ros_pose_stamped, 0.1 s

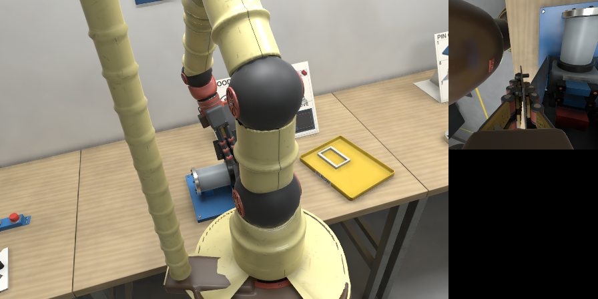R 372 106 245, -21 -31 -93, 90 32 -31, 3. Base. Camera -447 -5 969, 76 13 -64, 9 -99 -9
pose: {position: {x: 0.3721, y: 0.1063, z: 0.2447}, orientation: {x: 0.551, y: 0.812, z: -0.193, w: 0.000}}
gripper: {position: 0.0034}
base: {forward: 0.0000, left: 0.0000, turn_left: 0.000}

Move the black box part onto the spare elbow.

pose: {position: {x: 0.3728, y: 0.1060, z: 0.2421}, orientation: {x: 0.555, y: 0.809, z: -0.191, w: 0.026}}
gripper: {position: 0.0003}
base: {forward: 0.0001, left: 0.0001, turn_left: 0.000}
